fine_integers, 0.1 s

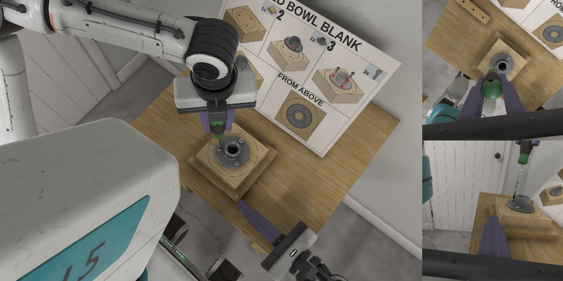R 307 -53 851, 9 98 -17, 100 -9 0, 0. L 379 79 1020, 0 0 -100, 71 -70 0, 31. Base. Camera 196 -101 1641, 23 25 -94, 65 -76 -5
30669,-5266,85122,-14086,-12887,-11821,0,37884,7885,101997,-28962,-12102,-5,3116,0,0,0

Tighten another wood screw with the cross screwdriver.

30671,-5264,85115,-14086,-12885,-11820,0,37886,7885,101497,-28957,-12092,7,0,-5,3,3
